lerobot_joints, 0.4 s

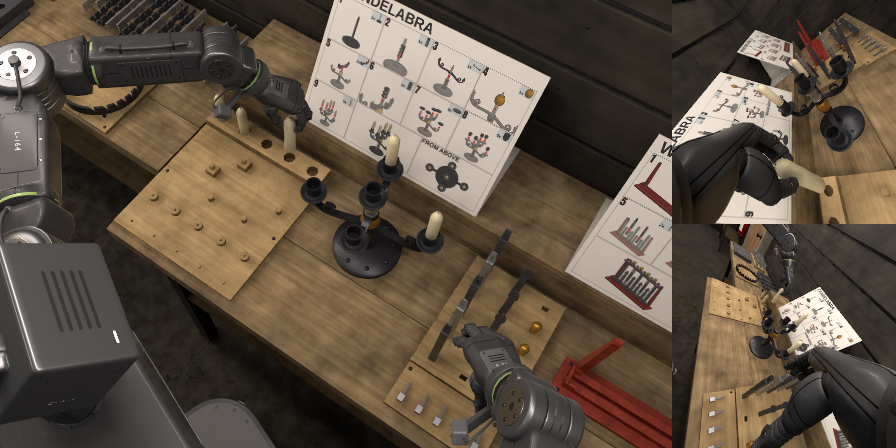R joints -40 118 44 110 130 -51 -35, 471 -225 324, 0 0 -100, 44 90 0, 81, tips 13 -10 103, 18 89 104, 3 89 105, -11 90 102, -24 88 86. L joints 102 72 -104 101 99 -49 -18, 539 320 241, 7 6 -100, -75 67 -1, 14, tips 12 -27 104, 20 -54 105, 5 -53 104, -8 -36 47, -18 -35 43. Torso joints 783. Base. Camera 188 -290 1190, 28 37 -89, 80 -59 1
{"right_j1.pos": -39.7, "right_j2.pos": 118.0, "right_j3.pos": 43.5, "right_j4.pos": 109.7, "right_j5.pos": 130.4, "right_j6.pos": -51.1, "right_j7.pos": -34.8, "right_grip.pos": 100, "right_thumb_x.pos": 12.5, "right_thumb_y.pos": -10.3, "right_thumb_z.pos": 103.3, "right_index_x.pos": 17.7, "right_index_y.pos": 89.0, "right_index_z.pos": 104.3, "right_middle_x.pos": 3.3, "right_middle_y.pos": 89.5, "right_middle_z.pos": 105.3, "right_ring_x.pos": -10.5, "right_ring_y.pos": 89.9, "right_ring_z.pos": 102.2, "right_little_x.pos": -23.7, "right_little_y.pos": 87.9, "right_little_z.pos": 85.8, "left_j1.pos": 102.0, "left_j2.pos": 72.0, "left_j3.pos": -104.2, "left_j4.pos": 100.6, "left_j5.pos": 98.7, "left_j6.pos": -49.0, "left_j7.pos": -17.7, "left_grip.pos": 18, "left_thumb_x.pos": 12.1, "left_thumb_y.pos": -26.5, "left_thumb_z.pos": 103.6, "left_index_x.pos": 19.6, "left_index_y.pos": -54.3, "left_index_z.pos": 105.1, "left_middle_x.pos": 4.8, "left_middle_y.pos": -52.5, "left_middle_z.pos": 104.3, "left_ring_x.pos": -8.2, "left_ring_y.pos": -35.9, "left_ring_z.pos": 47.0, "left_little_x.pos": -18.4, "left_little_y.pos": -34.9, "left_little_z.pos": 43.0, "t1.pos": 783.2, "forward.pos": 0.0, "left.pos": 0.0, "turn_left.pos": 0.0}

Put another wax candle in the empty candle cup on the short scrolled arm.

{"right_j1.pos": -39.7, "right_j2.pos": 117.9, "right_j3.pos": 43.5, "right_j4.pos": 109.7, "right_j5.pos": 130.3, "right_j6.pos": -51.0, "right_j7.pos": -34.9, "right_grip.pos": 100, "right_thumb_x.pos": 12.5, "right_thumb_y.pos": -10.3, "right_thumb_z.pos": 103.3, "right_index_x.pos": 17.8, "right_index_y.pos": 89.0, "right_index_z.pos": 104.3, "right_middle_x.pos": 3.3, "right_middle_y.pos": 89.5, "right_middle_z.pos": 105.3, "right_ring_x.pos": -10.6, "right_ring_y.pos": 89.9, "right_ring_z.pos": 102.2, "right_little_x.pos": -23.7, "right_little_y.pos": 87.8, "right_little_z.pos": 85.8, "left_j1.pos": 107.1, "left_j2.pos": 62.7, "left_j3.pos": -103.5, "left_j4.pos": 110.8, "left_j5.pos": 89.6, "left_j6.pos": -51.0, "left_j7.pos": 7.1, "left_grip.pos": 0, "left_thumb_x.pos": 13.5, "left_thumb_y.pos": -42.1, "left_thumb_z.pos": 97.9, "left_index_x.pos": 18.1, "left_index_y.pos": -44.3, "left_index_z.pos": 102.1, "left_middle_x.pos": 4.7, "left_middle_y.pos": -45.7, "left_middle_z.pos": 101.3, "left_ring_x.pos": -8.2, "left_ring_y.pos": -36.0, "left_ring_z.pos": 46.7, "left_little_x.pos": -18.2, "left_little_y.pos": -35.0, "left_little_z.pos": 43.1, "t1.pos": 783.6, "forward.pos": 0.0, "left.pos": 0.0, "turn_left.pos": 0.0}
